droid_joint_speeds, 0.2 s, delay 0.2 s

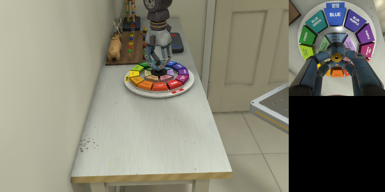R joints -10 54 94 0 31 164, 807 105 66, 0 0 -100, -90 -43 0, 0, tips 19 -7 146, 18 6 146, -18 6 145, -18 -7 145. Torso joints 520. Base. Camera 14 685 550, 71 -45 -54, -56 -83 -5

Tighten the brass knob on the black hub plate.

[0.00, 0.00, 0.00, 0.00, 0.00, 0.00, 0.90, 0.000, -0.070, 0.010, 0.000, 0.080, 0.015, 0.000, 0.080, 0.015, 0.000, -0.080, 0.015, 0.000, 0.000, 0.000, 0.00]
